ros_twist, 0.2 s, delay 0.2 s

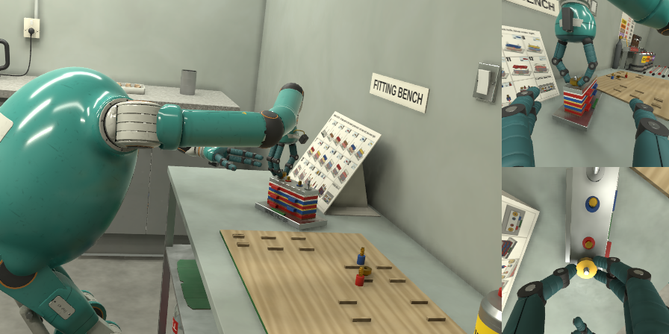R 630 -82 128, 0 0 -100, -98 -21 0, 22, tips 0 -20 145, 12 19 146, -12 19 147. L 556 10 129, 42 -90 -9, -91 -42 0, 126, tips 0 75 145, 12 -74 147, -12 -74 147. Base. Camera -487 -1551 583, 55 80 -24, 84 -54 11

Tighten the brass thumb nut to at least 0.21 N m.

right_twist: {linear: {x: -0.002, y: -0.006, z: 0.000}, angular: {x: 0.00, y: 0.00, z: -1.95}}
right_gripper: {position: 0.007}
right_thumb: {thumb_x: 0.000, thumb_y: -0.008, thumb_z: 0.002}
right_index: {index_x: 0.000, index_y: 0.000, index_z: 0.000}
right_middle: {middle_x: 0.000, middle_y: 0.000, middle_z: 0.000}
left_twist: {linear: {x: 0.000, y: 0.000, z: 0.000}, angular: {x: 0.00, y: 0.00, z: 0.00}}
left_gripper: {position: 0.126}
left_thumb: {thumb_x: 0.000, thumb_y: 0.000, thumb_z: 0.000}
left_index: {index_x: 0.000, index_y: 0.000, index_z: 0.000}
left_middle: {middle_x: 0.000, middle_y: 0.000, middle_z: 0.000}
cmd_vel: {linear: {x: 0.000, y: 0.000}, angular: {z: 0.00}}
